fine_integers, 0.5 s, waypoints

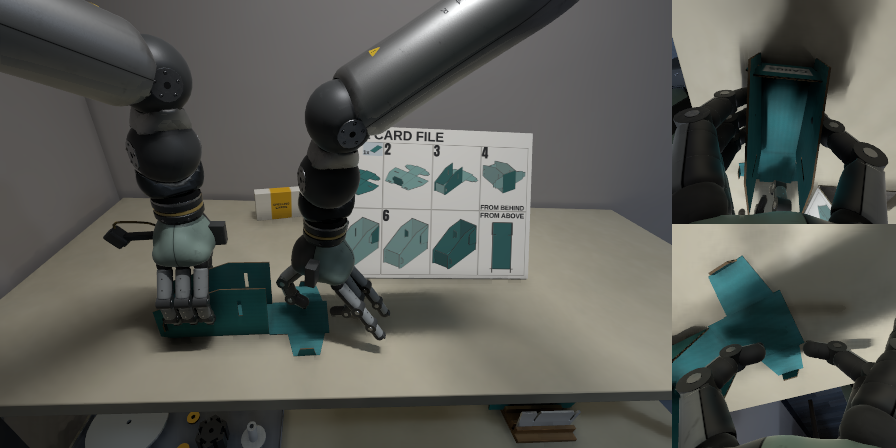R 492 41 29, 1 2 -100, -55 -84 -3, 36, tips 0 -27 129, 23 103 129, 0 26 131, -23 102 129. L 542 220 55, -1 0 -100, 98 -19 -1, 59, tips 0 38 144, 23 -38 147, 0 -38 147, -23 -39 147. Base. Camera 149 141 409, 81 -28 -52, -30 -95 6
49184,4075,2863,-29866,8878,-76,3557,0,-2728,12940,2303,10303,12858,0,2599,13071,-2303,10233,12943,54213,21964,5483,-24233,-19937,76,5898,0,3842,14405,2303,-3786,14719,0,-3827,14681,-2303,-3890,14709,0,0,0

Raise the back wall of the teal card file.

50304,3688,1953,-30897,3681,-57,3557,0,-2722,12934,2303,10295,12867,0,2587,13080,-2303,10198,12975,54107,22025,5087,-24251,-19926,81,4406,0,2035,14063,2303,-2529,14550,0,-2701,14485,-2303,-3186,14662,4,-18,-3
